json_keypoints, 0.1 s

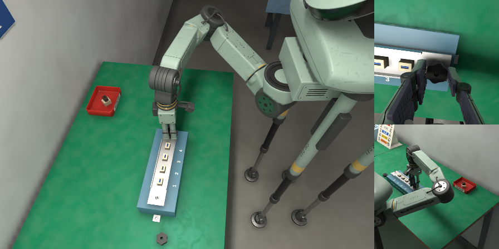R 597 81 100, 0 0 -100, -2 -100 0, 33. Base. Camera 528 599 857, 1 -58 -81, -100 1 -2
{"arm": {"points": [596.7, 80.3, 220.4, 597.0, 107.2, 100.5, 596.2, 54.4, 100.3]}, "base": [0.0, 0.0, 0.000]}

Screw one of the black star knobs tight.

{"arm": {"points": [597.4, 79.2, 219.4, 602.8, 88.1, 99.5, 592.3, 71.1, 99.4]}, "base": [0.1, 0.0, 0.000]}
